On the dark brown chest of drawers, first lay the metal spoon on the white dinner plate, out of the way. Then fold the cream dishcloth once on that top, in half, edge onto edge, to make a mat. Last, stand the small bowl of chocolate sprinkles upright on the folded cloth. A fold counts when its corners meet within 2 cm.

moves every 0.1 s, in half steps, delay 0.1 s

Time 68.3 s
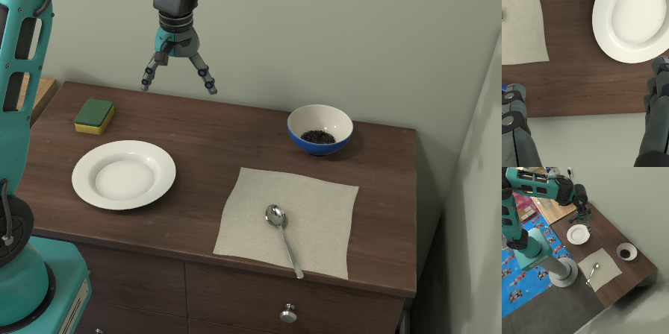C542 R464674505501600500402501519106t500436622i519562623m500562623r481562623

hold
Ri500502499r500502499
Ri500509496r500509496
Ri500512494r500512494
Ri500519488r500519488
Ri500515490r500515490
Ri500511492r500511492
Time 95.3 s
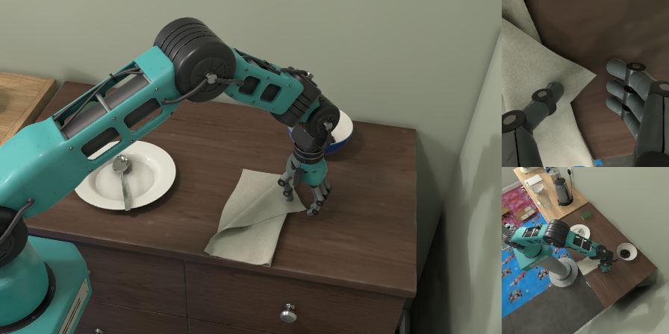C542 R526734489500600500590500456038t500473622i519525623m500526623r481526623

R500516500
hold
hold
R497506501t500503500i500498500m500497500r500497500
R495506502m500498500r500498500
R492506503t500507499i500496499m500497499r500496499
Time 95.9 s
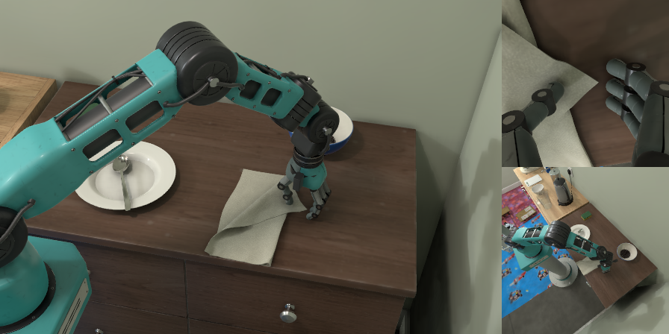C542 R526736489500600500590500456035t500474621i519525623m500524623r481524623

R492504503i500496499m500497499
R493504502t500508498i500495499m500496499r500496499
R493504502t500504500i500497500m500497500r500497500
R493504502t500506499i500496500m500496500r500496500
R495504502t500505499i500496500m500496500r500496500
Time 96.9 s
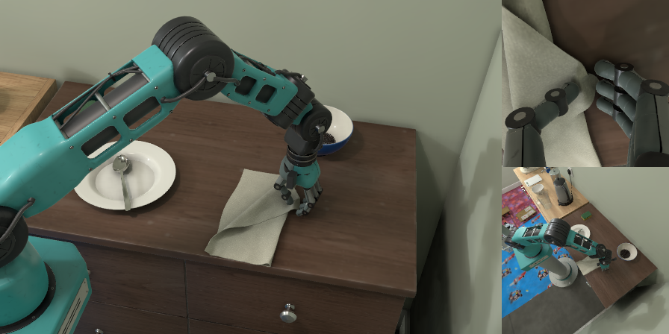C542 R523736490500600500590500456014t500487619i519515622m500516622r481516622

Rt500503499r500496499
Rt500503499i500497499m500496499r500496499
Rt500503499i500497499
Rt500503500
Ri500498500
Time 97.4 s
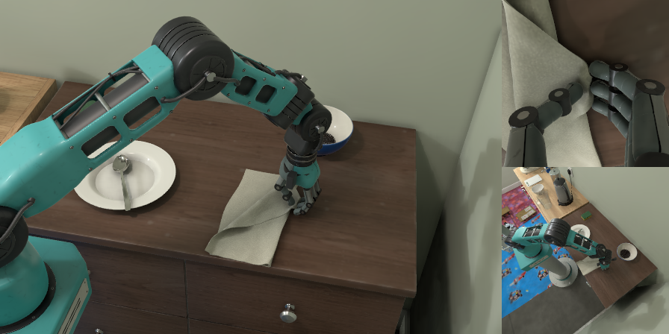C542 R523736490500600500590500456004t500492619i519510621m500511621r481511621

R500498500500502500500m500499500r500499500
R497484503500504500500t500502500i500498500m500498500r500498500
R491468505500506500500
R486448509500512500500m500498500r500498500
R480438513500516500500t500502500i500498500m500498500r500498500
R472432517500520500500
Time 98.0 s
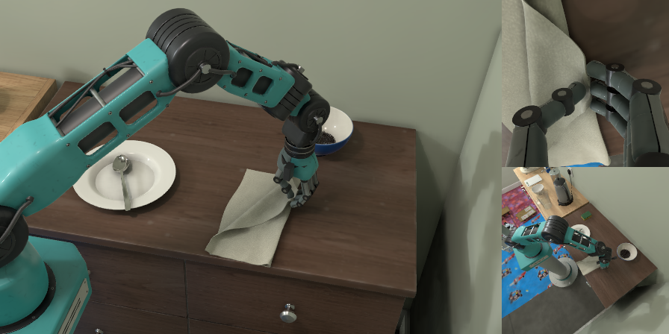C542 R521728492500600500587500450002t500493619i519508621m500509622r481509621

R467438519500524500500m500498500
R461446523500528500500t500503499i500498500m500497500r500498500
R458456524500528500500
R469468520500522500500m500496499
R480482513499514502500t500503499i500499500r500499500
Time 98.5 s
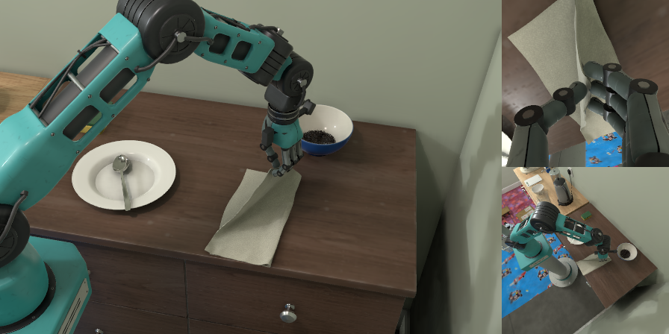C542 R511713497501600500573500432000t500494619i519506622m500509623r481506621

R491492505499506502500i500499500r500499500
hold
Ri500499500r500499500
R500502500
Rt500504499m500495499r500499500
hold
Ri500499500
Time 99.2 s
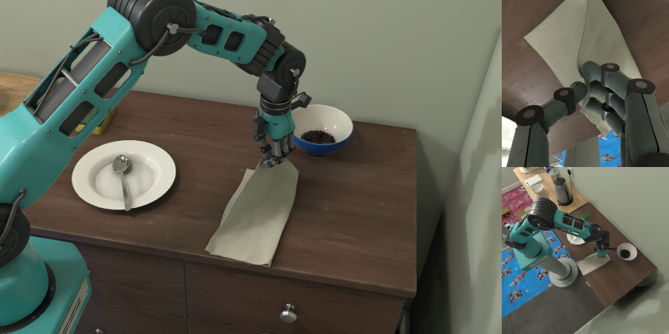C542 R509712498500600500570500428000t500494620i519504622m500509623r481505622

Rr500499500
Rt500504498i500498500m500494498
Rt500505498r500498500
R493506506500504500500
R485516518500512500500
R474532528500518500500
R466546536500522500500m500493498
R466550538500522500500
R474550533500518500500
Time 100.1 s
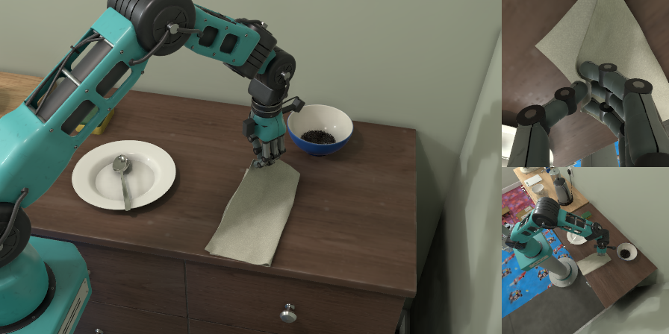C542 R504718504500600500561500421000t500495620i519503622m500509623r481503622

R481550527500512500500
R484552524500510500500
R488546519500508500500
R492538514500508500500
R494524509t500503499i500501500m500495498r500501500
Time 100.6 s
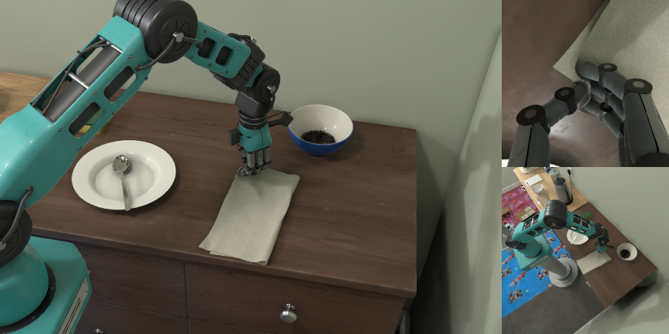C542 R499733512500600500550500413000t500494620i519503622m500509624r481503622

R498510506t500496501i500507501m500501499r500507501
Rt500488501i500514501m500508499r500513501
Rt500486501i500514501m500509499r500514501
Rt500488501m500508500
Rt500493501
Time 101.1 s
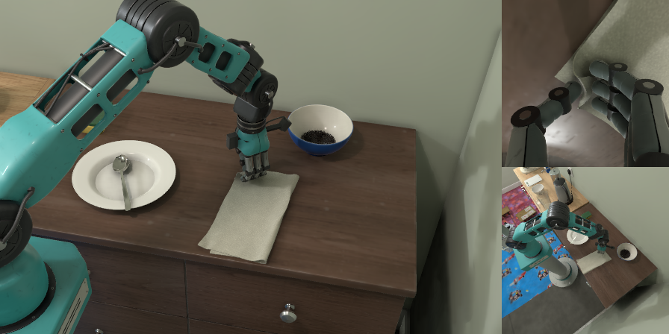C542 R499735513500600500549500413013t500487621i519513623m500514623r481513623

hold
hold
R496500511
R489500528
R483500538
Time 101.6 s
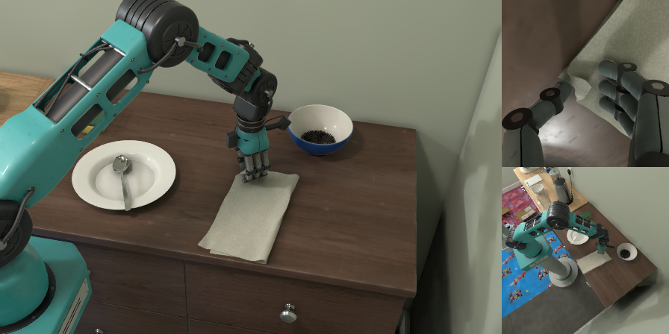C542 R498735514500600500549500413023t500480622i519518623m500518623r481519623

R484500541
R487504534
R492510520
R496510509
R499506504
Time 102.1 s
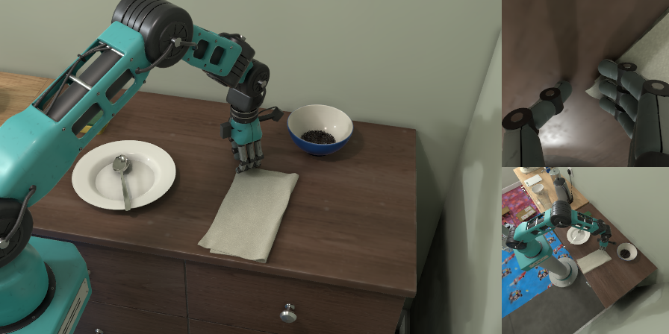C542 R495735523500600500549500413024t500480622i519518623m500519623r481519623

R501490498
R504466491m500500501
R514456475
R528470457
R527498459
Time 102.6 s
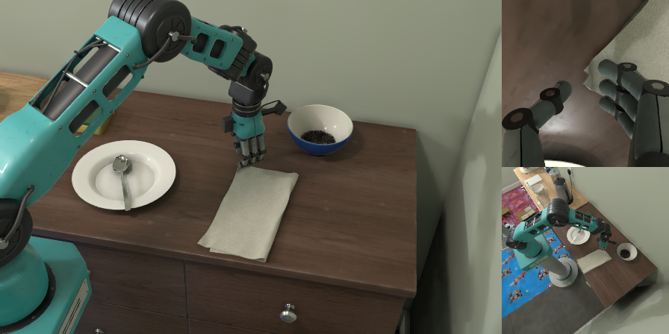C542 R497729519500600500549500413024t500480622i519518623m500519623r481519623

R517522474
R506534490
R503534497t500501500m500499500
R503524499t500503500i500497500m500497500r500497500
R501510496t500504499i500498500r500499500
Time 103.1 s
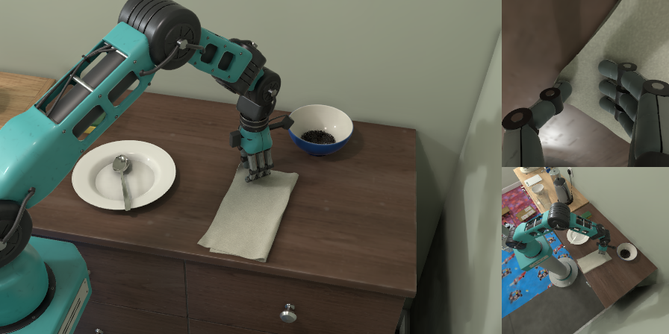C542 R500735514500600500549500413023t500481622i519518623m500518623r481518623

R502506494t500502500i500499500
hold
Rt500505499i500498500m500498500r500498500
Rt500508498i500496499m500496499r500496499
Rt500509497i500496499r500495499
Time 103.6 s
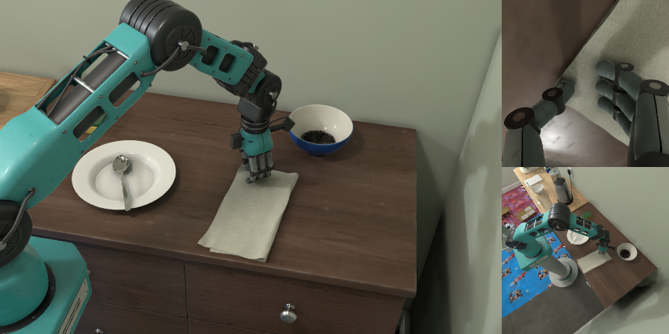C542 R501735514500600500549500413017t500484621i519516623m500515623r481517623

R498504499t500506498m500496499
Rt500501500i500499500m500498500r500499500
hold
Rm500500501
R498494499t500498502i500501501r500501501
R498476499
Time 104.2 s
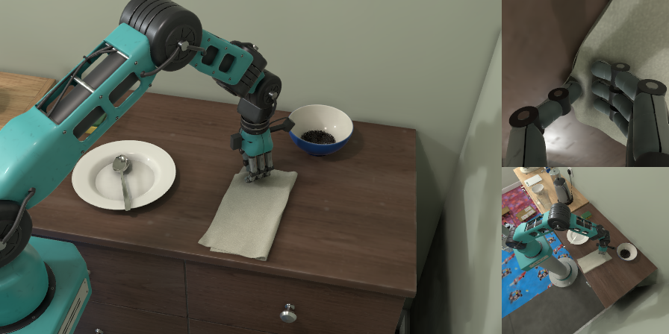C542 R500735513500600500549500413009t500489620i519513622m500512623r481513622

R501454503497494497500t500497501i500501501m500501500r500501501
R509432506492480493500t500493500i500505500m500506500r500505500
R514434508485464488500t500487500i500511500m500512500r500510500
R520454510479450481500t500486500i500512500m500513500r500512500
R521474512477442476500m500510500
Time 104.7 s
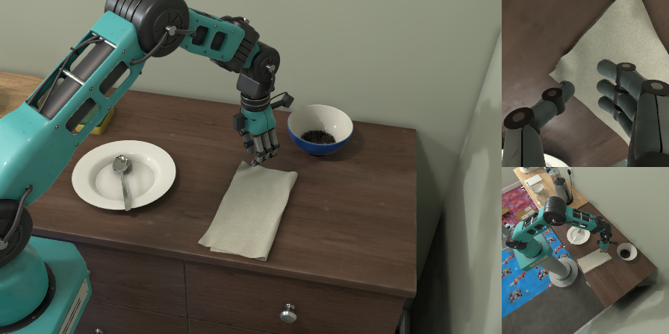C542 R503721515510599491568487428028t500478621i519522623m500521623r481522623

R521482512481438473500i500505500
R522486511481438471500t500497500
R522486511485436468500
R520488510490438466500
R520488508494438465500
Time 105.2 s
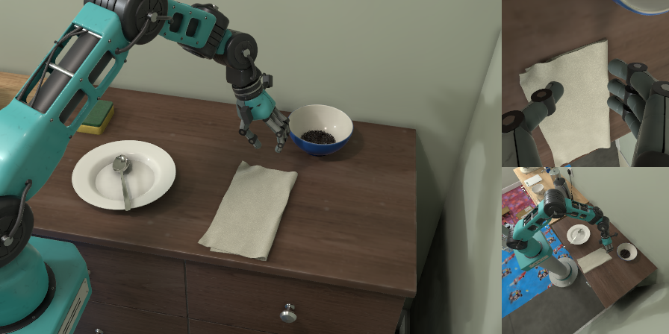C542 R509717517539591490588460474039t500472621i519526623m500527623r481527623

R520492508498438467500
R522492509502436467500
R523496507507438466500
R524496505511438468500
R524498505514440469500
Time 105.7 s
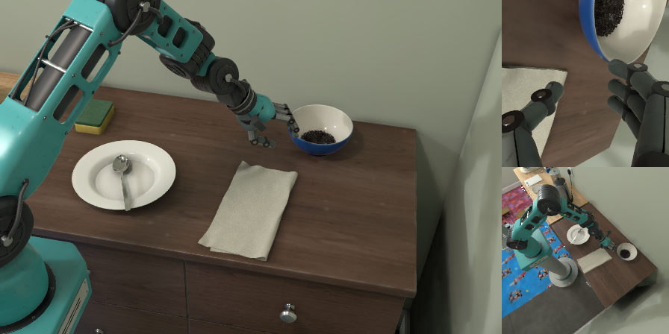C542 R515715520563575520571433522040t500472621i519527623m500527623r481527623

R523498507517442472500
R519498505516452476500
R514498501513466484500
R510500502508480490500
hold
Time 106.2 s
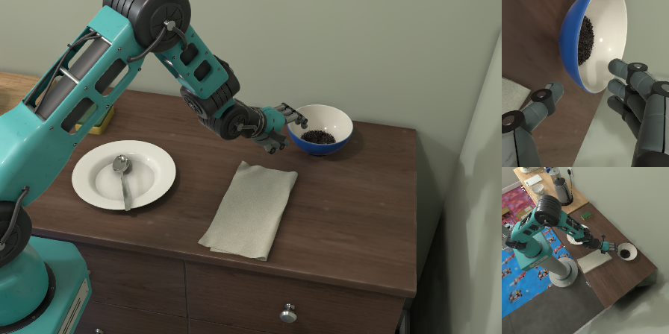C542 R520714521561556556541417538040t500472621i519527623m500527623r481527623

R502500501
hold
hold
R494500489496502505500t500496500i500503500m500503500r500503500
R486500475493506508500t500493500i500507500m500507500r500506500
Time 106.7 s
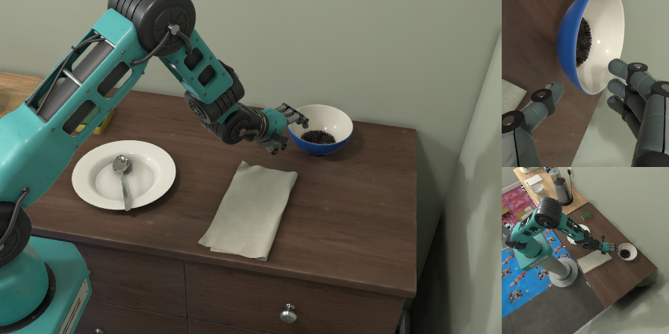C542 R520714521560557555542418539040t500472621i519527623m500527623r481527623

R478498457488514515500t500490500i500510500m500510500r500510500
R473500444486518520500
R470500434482520523500t500494500
R468502429482522525500
R467504431483522526500
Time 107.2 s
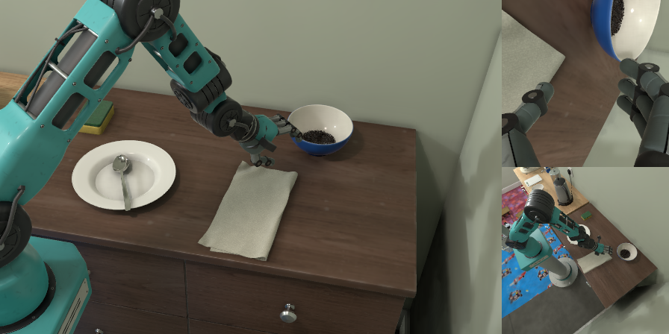C542 R513715505556574537562433540059t500462621i519536623m500537623r481537623

R468506429483522526500
R468506429483522528500
R467506431485522528500
R467510431486522529500
R468512429488522530500
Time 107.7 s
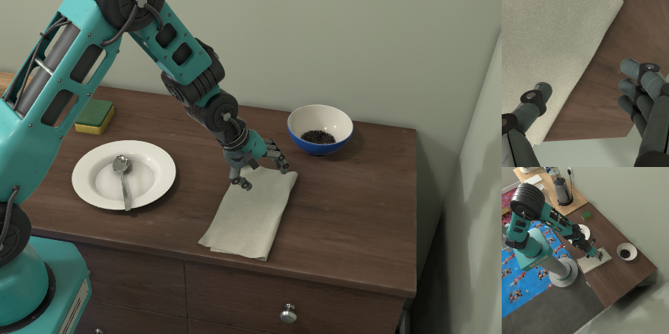C542 R503717486540590516584456533060t500462621i519537623m500537623r481537623

R470512428491522529500
R468514429491522529500
R468516429490522531500
R469518430493522529500
R473528438496520526500
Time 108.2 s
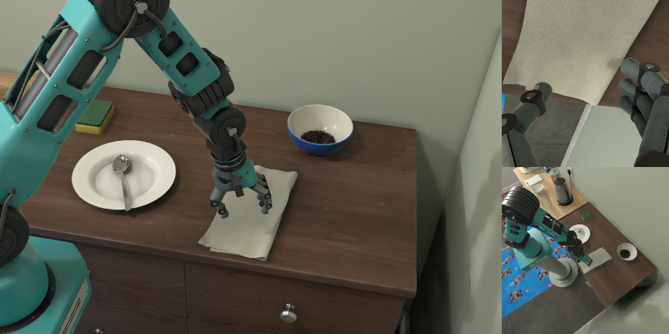C542 R495721468519598504596481518060t500462621i519537623m500537623r481537623

R477536450496516522500
R486540469497510514500
R494536487500504506500
R500524496
hold
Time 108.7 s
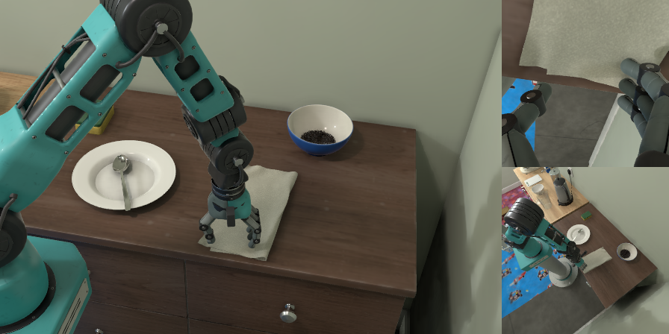C542 R491730459505600501600495508060t500462621i519537623m500537623r481537623

hold
hold
R502514501
R504526500
R504528500
R501522498500502500500
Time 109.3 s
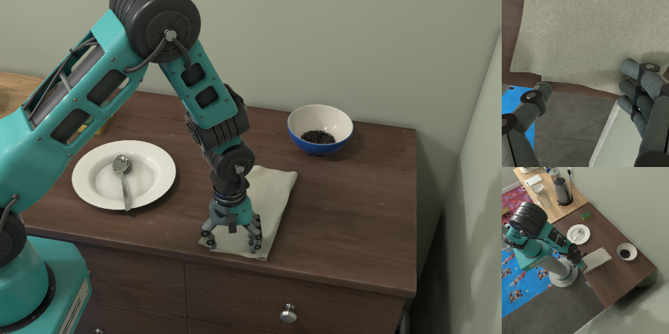C542 R491734459505600501599494508060t500462621i519537623m500537623r481537623

R500512500
hold
R500504500
hold
Rt500498501i500502500m500502500r500501500
R501504498500502500500t500497501i500503500m500503500r500503500
R503506499499504502500t500498501i500501500m500501500r500501500
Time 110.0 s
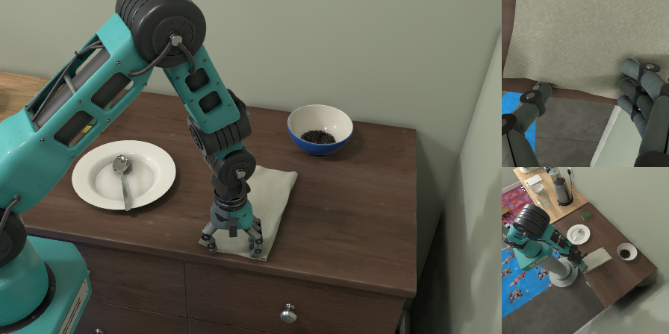C542 R492736459505600501600495508061t500461621i519537623m500537623r481537623

R505506498499506502500t500494500i500504500m500504500r500504500
R505506498500506500500t500496500i500502500m500501500r500502500
R505506498500506500500t500493500i500505500m500505500r500506500
R505504498500506500500t500496500i500501500m500501500r500504500
R505504498500506500500t500493500i500504500m500504500r500508500
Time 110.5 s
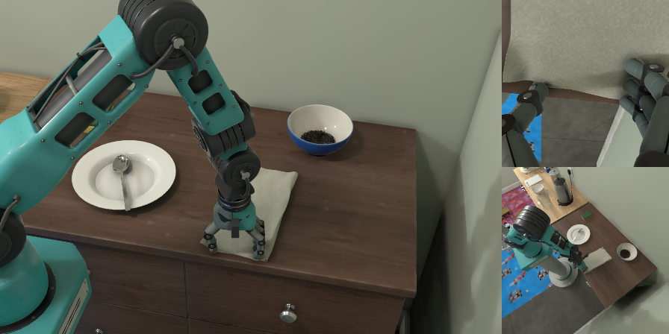C542 R493736458503600500600497503068t500457622i519541623m500540623r481539623

R505506498t500496500i500501500m500501500r500505500
R505504498500504500500t500493500i500504500m500505500r500508500
R505504498500504500500t500491499i500506500m500508500r500511499
Rt500491499r500511499
Rt500492499r500509499
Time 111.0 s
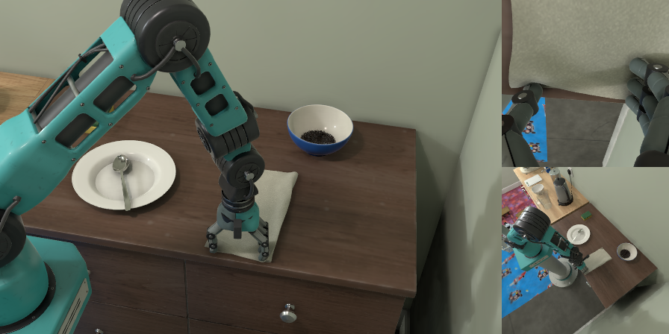C542 R494736458503600500600497498082t500451622i519546623m500547623r481549623

Rt500494499
Rr500500501
Rr500496501
R498500499r500495501
R498486499t500504501i500499500m500499500r500498501
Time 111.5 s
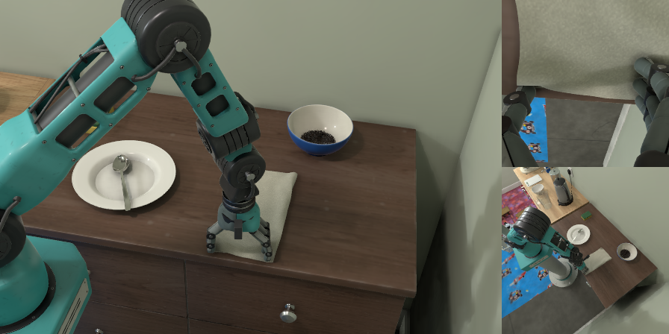C542 R494736458503600500600497498089t500446621i519548623m500549623r481554623

R500468500498502499500t500511502i500497501m500497501r500497501
R501454513498508499500t500515502i500495501m500495501r500496501
R501454530500514500500
R503466553500524500500t500497499i500501499m500501499r500501499
R505482569499532502500t500497499i500499499m500499499r500499499
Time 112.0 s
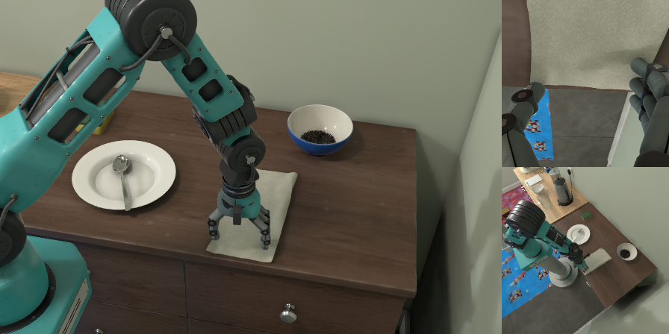C542 R494728461503600500600497493075t500457623i519545624m500546624r481549624

R504490577501534503500t500500499i500496499m500496499r500496499
R504494577501534503500t500506500i500491500m500492500r500492500
R505496579500536500500t500510500i500489500m500489500r500490500
R506498578500536500500t500510500i500488500m500488500r500488500
R503500579501536503500i500488500m500488500r500488500
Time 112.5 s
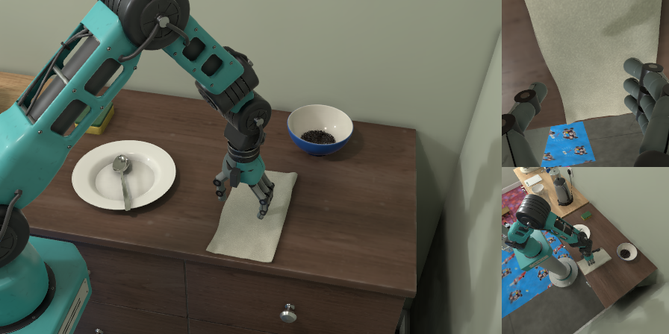C542 R496724481502600499592498462066t500458622i519538623m500539623r481542623

R503502579501536503500t500505500i500488500m500489500r500488500
R504504577500534500500t500505500i500488500m500489500r500489500
R506508578500534500500t500506500i500495500m500489500r500488500
R506508571502532501500t500509500i500495500m500495500r500489500
R505508564502530501500t500511500i500496500m500495500r500495500
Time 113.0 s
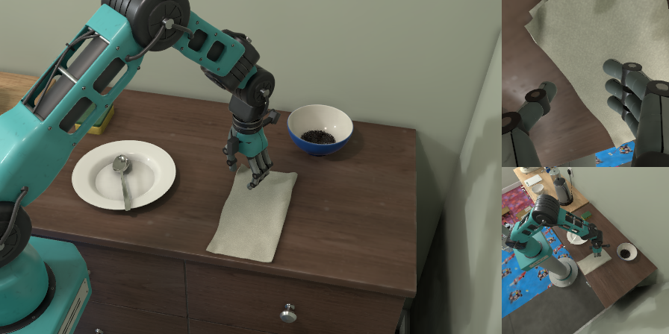C542 R497725502501600499575499434041t500467622i519522623m500523623r481525623

R503506548500522500500t500512500r500496500
R501506530500514500500t500504499i500497499m500496499r500497499
R500502515t500502500i500499500m500499500r500498500
Rt500503500
Rt500504499i500499500m500499500r500499500
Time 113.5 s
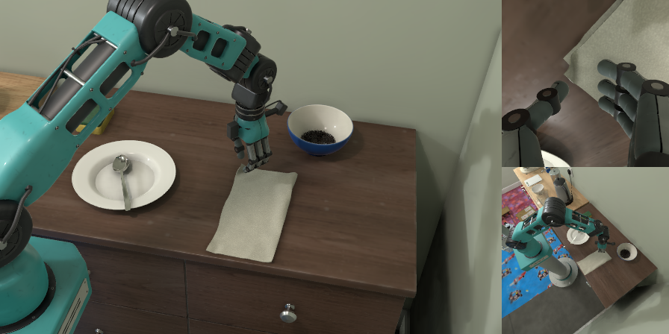C542 R498727513500600500562500422026t500477622i519518623m500518623r481518623

Rt500507498i500497499m500497499r500497499
R501502498t500501500i500499500m500499500r500499500
R500514500495502496500t500501500i500501500m500501500r500501500
R499528502491502494500t500499501
R495534507493500495500
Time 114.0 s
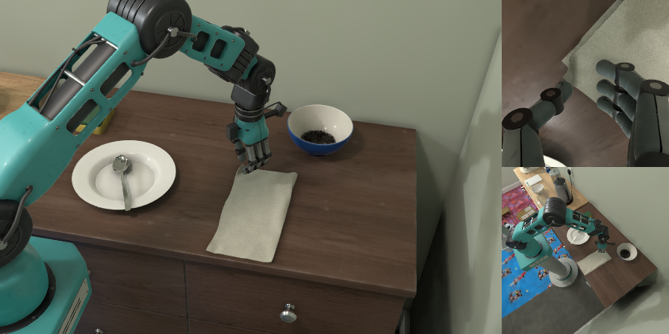C542 R498729513502600498562497421021t500481621i519517623m500517623r481517623

R493534508495498496500
R493530508
R494524504
R497512503
hold
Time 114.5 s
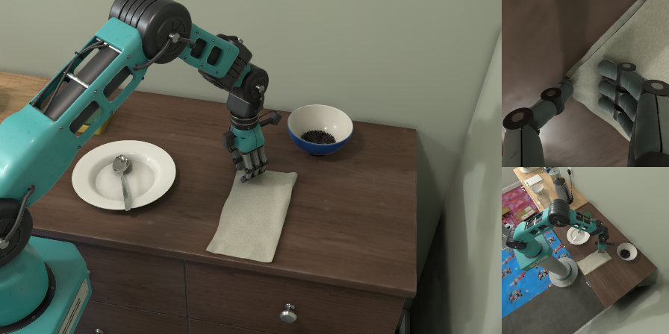C542 R497735515504600495562494422021t500483621i519518623m500518623r481518623

hold
R501506498t500499501i500499500m500499500r500499500
R501506496t500502500
R504506495t500505498i500497499m500497499r500497499
R504506495t500509498i500496499m500495499r500496499
Ri500496499r500496499
Rt500505499
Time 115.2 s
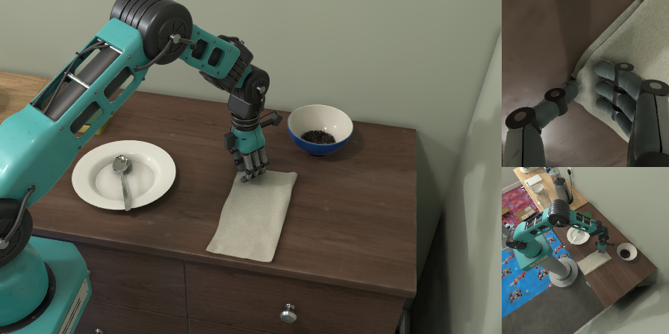C542 R497736514504600495562493422012t500487620i519515622m500515622r481515622

Rt500504499i500497500m500497500r500497500
Rr500497500
Rt500501500r500498500
Rt500499501m500499500
Rt500498502i500500501r500500501
R498502499t500497502m500501501r500501501
R498492499
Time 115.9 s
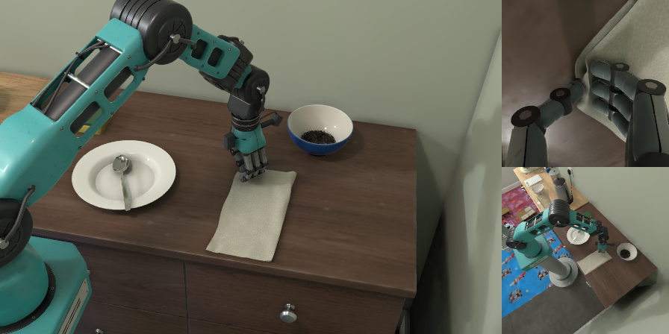C542 R497736514504600495562493422007t500491620i519512622m500512622r481512622

R500480500
R500464500m500499500
R500454500t500496501i500501500m500501500r500501500
R500458500t500495501i500502500m500502500r500502500
R500470500
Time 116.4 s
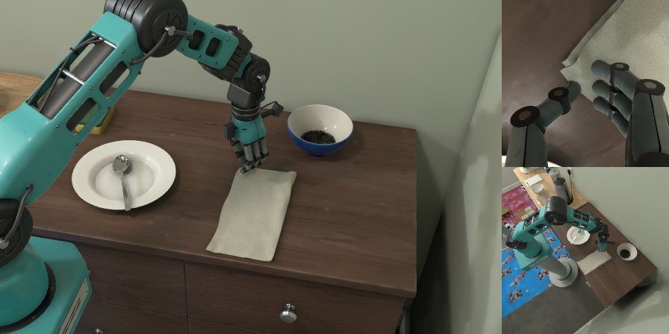C542 R497728514504600495562493422011t500488621i519513623m500513623r481513623

R500486500
hold
hold
R504496501497492497500t500498500i500502500m500501500r500501500
R511492504493480491500t500495500i500505500m500505500r500505500
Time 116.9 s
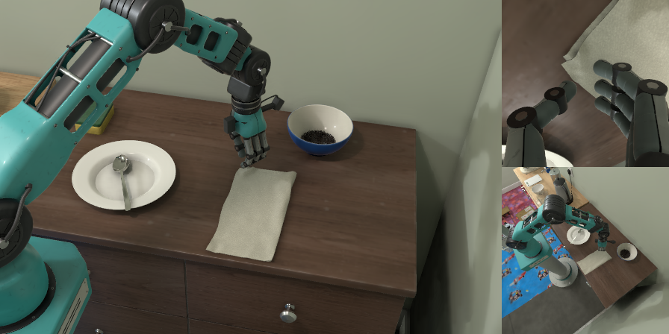C542 R497725514504600494563493422016t500484622i519514623m500515623r481514623

R516486508487464484500t500492500i500508500m500508500r500508500
R522482511483452478500t500489500i500510500m500510500r500511500
R525480512482444474500i500509500m500508500
R527482508485442473500
R527482508486440469500i500503500
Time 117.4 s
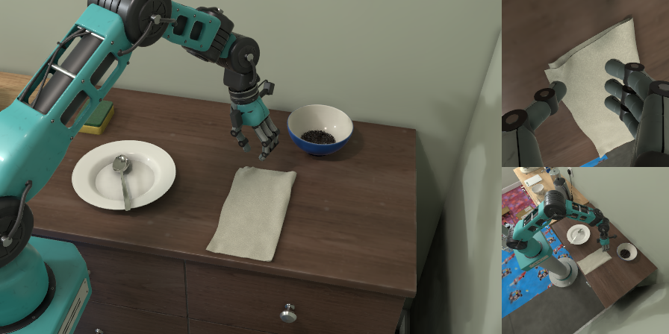C542 R503721516526596488584472455036t500474622i519525623m500525623r481525623

R526484510489442468500
R526486510493442467500
R527488508498440467500
R528488507502440467500
R528492507506442468500
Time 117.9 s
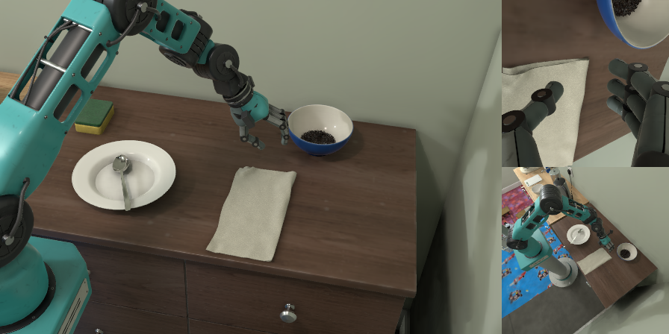C542 R511716519556583504583444505039t500472622i519527623m500526623r481526623

R528492507511440468500
R528496507514442469500
R528496507517446472500
R526498506516450476500
R521496502513464484500
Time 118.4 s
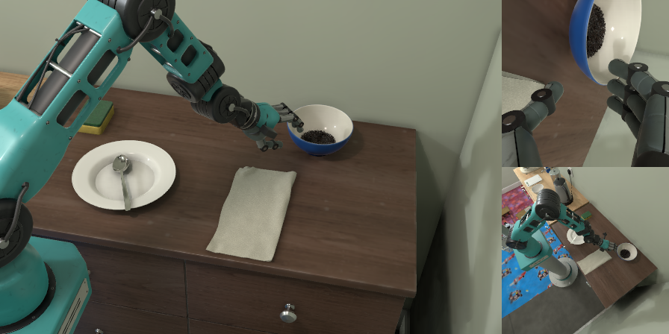C542 R519715521563561547549421537039t500472622i519527623m500526623r481526623

R514498501511476489500
R506500502506488496500
hold
R500500500500498500500
hold
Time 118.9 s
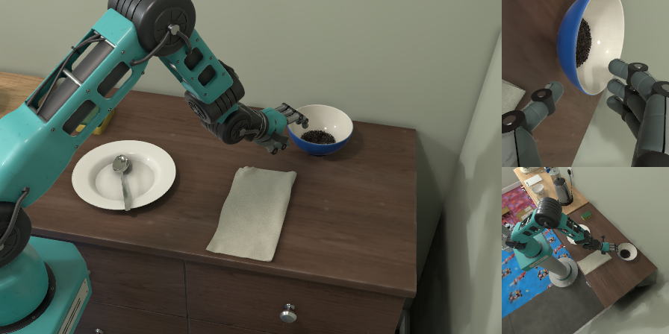C542 R521714522561556557541417538039t500472622i519527623m500526623r481526623

R500500500
R501502503
R504512506
R507524509
R512536513
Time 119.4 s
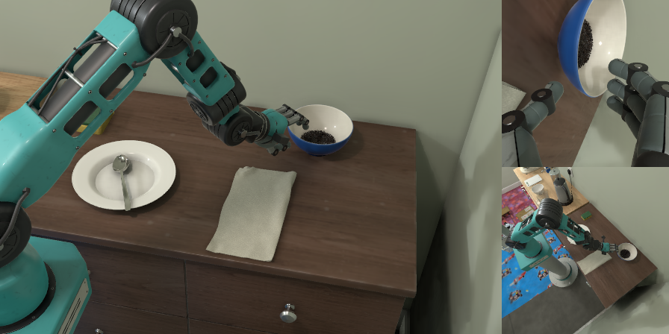C542 R522717523560556557541417538039t500472622i519527623m500526623r481526623

R514542514
R512538513
R511532511
R510528508
R509522506
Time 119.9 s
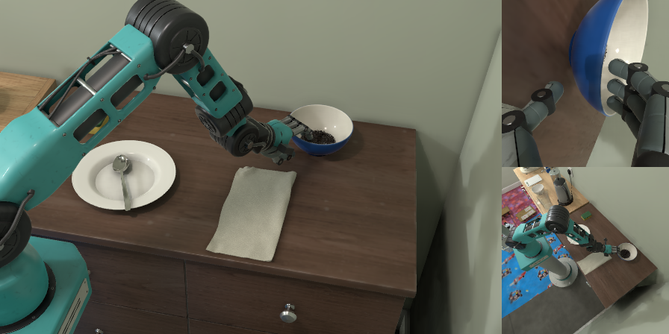C542 R525726526560556557541417539039t500472622i519527623m500526623r481526623

R505512504
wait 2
Rt500502500i500499500m500498500r500499500
Rt500505500i500495500m500495500r500495500
hold
Rt500505500i500495500m500495500r500495500
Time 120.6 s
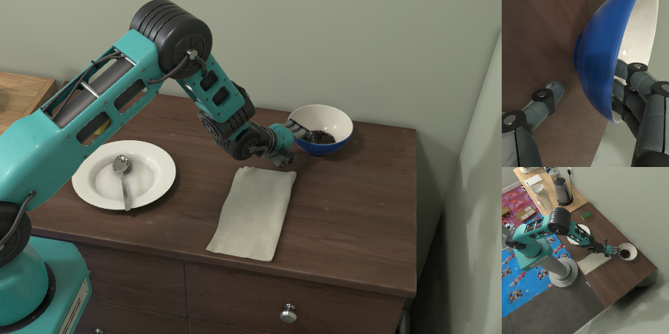C542 R525728526560556557541417538037t500473622i519526623m500525623r481525623

Rt500505500i500495500m500495500r500495500
Rt500505500i500495500m500495500r500495500
Rt500505500i500496500m500495500r500501500
Rt500505500i500496500m500495500r500501500
Rt500505500i500495500m500495500
